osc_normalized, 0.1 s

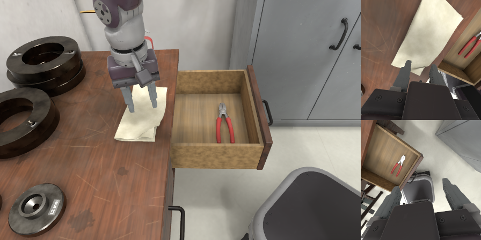R 471 -111 831, 0 0 -100, 0 -100 0, 94. L 509 288 668, 0 0 -100, -48 -88 0, 43. Camera 136 479 1046, 53 -42 -74, -67 -74 -6

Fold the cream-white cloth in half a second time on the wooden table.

[0.000, 0.000, 0.000, 0.000, 0.000, 0.000, -1.00, 0.029, -0.021, 0.017, 0.003, -0.001, 0.272, -0.10]
